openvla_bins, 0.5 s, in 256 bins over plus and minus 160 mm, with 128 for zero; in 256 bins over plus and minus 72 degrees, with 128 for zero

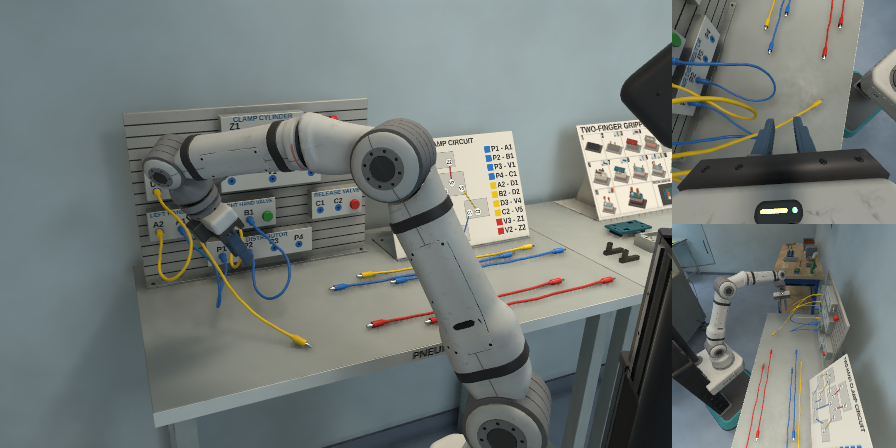R -177 52 1017, 39 68 62, 63 29 -72, 26. Base. Camera 606, 0 -93 -37

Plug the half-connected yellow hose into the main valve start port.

179 183 132 126 176 151 61 128 128 128
